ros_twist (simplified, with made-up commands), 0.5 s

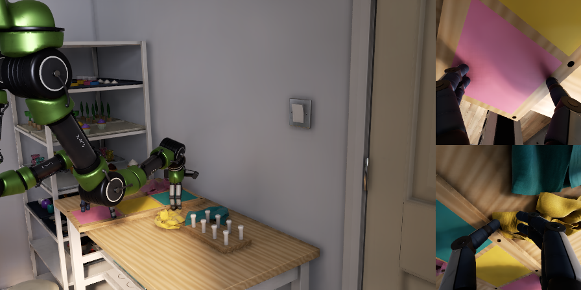R 600 34 823, 0 0 -100, -66 -75 0, 28, tips 0 -23 146, 12 22 147, -12 22 147. L 349 185 809, 0 1 -100, 37 -93 -1, 126, tips 0 75 143, 12 -72 144, -12 -73 144. Base. Camera -204 -1303 1383, 59 78 -21, 80 -60 -3

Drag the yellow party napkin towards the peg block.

right_twist: {linear: {x: -0.001, y: 0.000, z: -0.014}, angular: {x: 0.00, y: 0.00, z: 0.00}}
right_gripper: {position: 0.028}
right_thumb: {thumb_x: 0.000, thumb_y: 0.000, thumb_z: 0.000}
right_index: {index_x: 0.000, index_y: 0.000, index_z: 0.000}
right_middle: {middle_x: 0.000, middle_y: 0.000, middle_z: 0.000}
left_twist: {linear: {x: 0.000, y: 0.000, z: 0.000}, angular: {x: 0.00, y: 0.00, z: 0.00}}
left_gripper: {position: 0.115}
left_thumb: {thumb_x: 0.000, thumb_y: 0.000, thumb_z: 0.000}
left_index: {index_x: 0.000, index_y: 0.000, index_z: 0.000}
left_middle: {middle_x: 0.000, middle_y: 0.000, middle_z: 0.000}
cmd_vel: {linear: {x: 0.000, y: 0.000}, angular: {z: 0.000}}
